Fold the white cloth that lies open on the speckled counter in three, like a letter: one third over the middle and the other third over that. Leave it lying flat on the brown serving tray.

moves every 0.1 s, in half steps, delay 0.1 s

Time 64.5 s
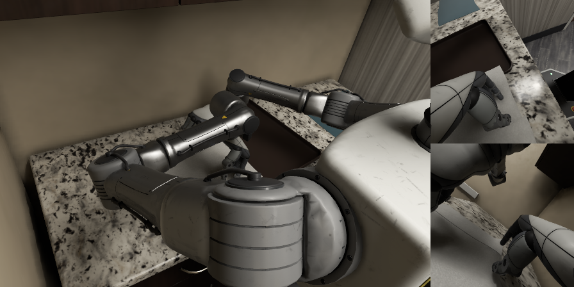C540 R505677458459586471433449446028t513517635i516575635m507547580r489544571e615625446 L536677421476585453434450444022t515473634i515417636m507453580r489456571e473625369

R578472561e529476516 L582470559i501506499
R574496560e515486509 L576492558i500503500
R561512552t500502500e498492504 L563508550
R540528532498500500500e484502497 L540526534500500500500
R521536511496500502500 L519536515500500502500
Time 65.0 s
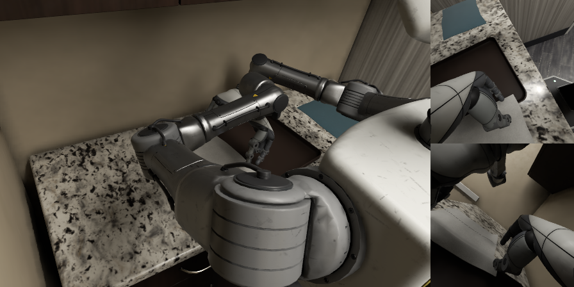C540 R523674474458586470433449446020t514525634i516576635m507547580r489544571e621622448 L555673436475584452434449445020t514474634i516423636m507453580r489456571e491621382

R506538500496500504500 L504538502498500506500
R500530496496500504500 L498532498498500506500
R500516494 L498518498
hold
L500498496500500500500
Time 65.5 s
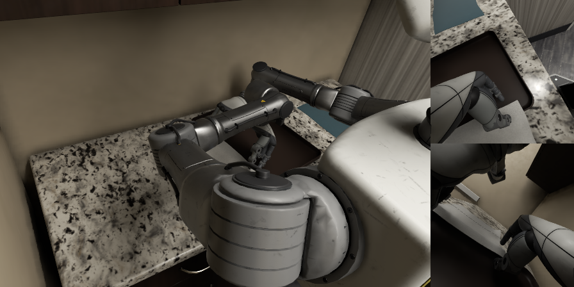C540 R525682474455583467435445448020t514526634i516576635m507547580r489544571e617625446 L556681437472582450436446446020t514474634i516424636m507453580r489456571e496622383

hold
hold
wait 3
L498498496
R500496494
hold
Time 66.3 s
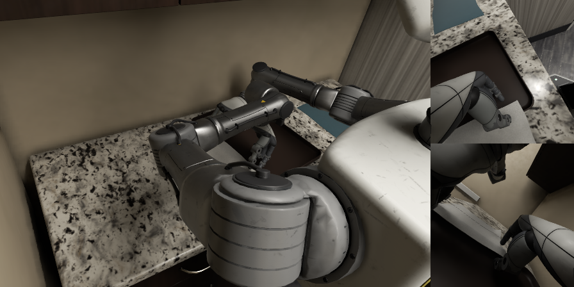C540 R525682474455583468435445448020t514526634i516576635m507547580r489544571e617625446 L556681437472582450436445446020t514474634i516424636m507453580r489456571e495622383

R500496496
hold
R498498494 L498502494
R497500490 L495506488i500501500
R491500485 L489506483
R485500481t500501500 L485502481
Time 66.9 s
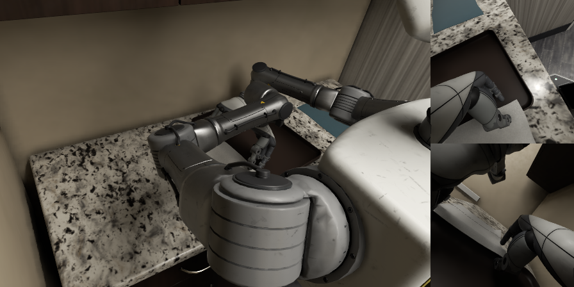C540 R524682474455583468435445448020t514526634i516576635m507547580r489544571e617625446 L555682436472582450436445446020t514474634i516424636m507453580r489456571e494623382

R481498481t501504500i500497500 L481500481t501497500i500504500
R483496483t500503500i500498500 L481498483i500504499
R489494489t501508498i501493499m500500498r500500498 L487494489502500498500t501491498i501510498m500500498r500500498
R498494494502500500500t501502500i500498500m500500501r500499500 L496492494t500498500i500503500m500500501r500501500
R502492498t501504500i500496500m500500501r500500501 L502494500502500498500t501497501i500504501m500500501r500500501
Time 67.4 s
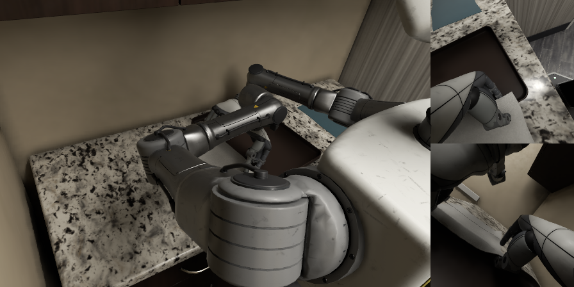C540 R520682470456584468435445448011t516532633i517571635m507547579r489544570e616626445 L551682432473583451435447446010t516468633i517431634m507453579r489456570e489624379

R506494500t501505501i500495501 L504496502t501496501r500500501
R506496500t500503500i500492500 Lt500497500i500505500
Rt501503500i500496500 L502498498t501495500i500505500
Ri500498499 L500498498t500497499i500504499
Rt501507498i501494498m500500499r500500498 Lt501491498i502509497m500500498r500500498
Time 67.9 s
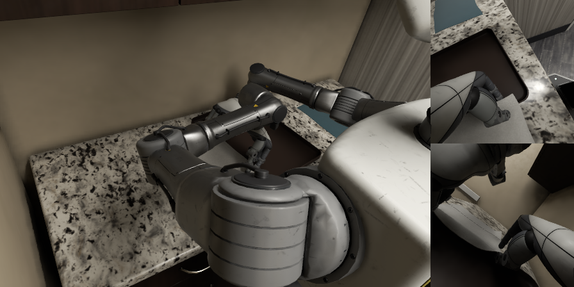C540 R521681471456584468435445447004t516536634i517564635m507547580r489544572e617626446 L552681433473583451435447445005t516465634i517435636m507453580r489457571e490624379

Rt500500501i500499500m499500500r500499500 Lt500499500i500503500m500501500r500500501
Rt500502501i500499501 Lt500499501i500501501m500500501r500500501
R500496498t500501501i500500501m500500501r500500501 Lt500499501i500500501r500500501
Rt501505500i500497501 Lt500497500i500504500
Rt501506500i500496500 Lt501496500
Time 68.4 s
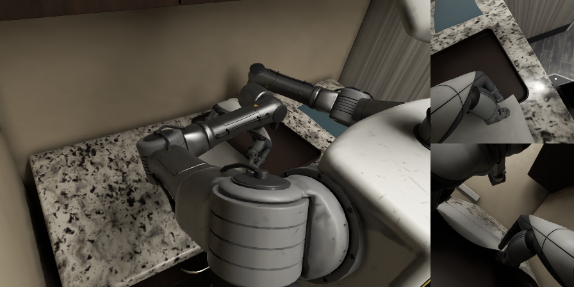C540 R521681471456584468435445447000t517540635i517562635m506547580r489543572e617626446 L552681433473583451435447445000t517460634i518441635m507453581r489457572e490624379

Rt501505500i501495500 Lt501496500i501504500
Rt501505500i501494499 Lt501495500i501505499
R502488496504500494500t501507500i501493499 L500490498506500496500t501493500i501506499
R504476500511500487500i501492498 L502476500511500487500t500496499i500504499
R504474500511500487500t502511496i502488496m500500499r500500499e513472517 L504474498511500487500t502487496i502513496m500500498r500500498
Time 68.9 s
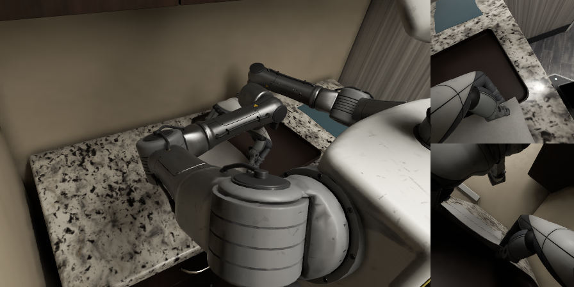C540 R522680471458586470433448446000t517543636i517560637m507547581r489543572e619624447 L552680434475585454434450444000t517459636i518442636m507453581r489457572e488625378

Rt502519493i503480493m500500496r500500497 Lt503479492i504521492m500500496r500500497
Rt503526489i504474489r500500497 L500496496500500498500t503474490i504524490r500500497
Rt503526490m500500496r500500497 Lt503474490m500500497r500500497
Rt503526490m500500497r500500497 Lt503474490m500500497r500500497
Rt503525490m500500497r500500497 Lt503475490m500500497r500500497
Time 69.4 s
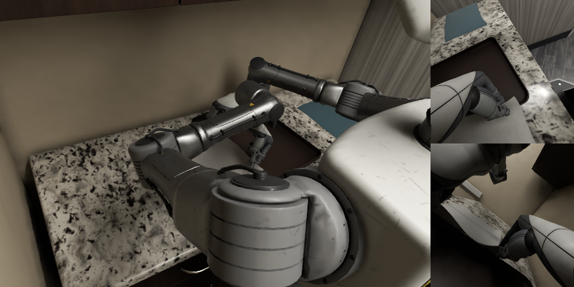C540 R522678472462588473431453445000t517544636i519558637m507547576r489543568e621622448 L553678434479588456432455443000t517459636i519443636m507453576r489457567e486625377

Rt503525490i503475489m500500497r500500497 L500498496t503475490m500500497r500500497
Rt503525490m500500497r500501497 L502498496t503475490m500500497r500499497
Rt503525490m500500497r500501497 Lt503475490m500500497r500499497
Rt503525490m500500497r500501497 Lt503475490m500500497r500499497
Rt503525490m500500497 Lt503475490m500500497r500499498
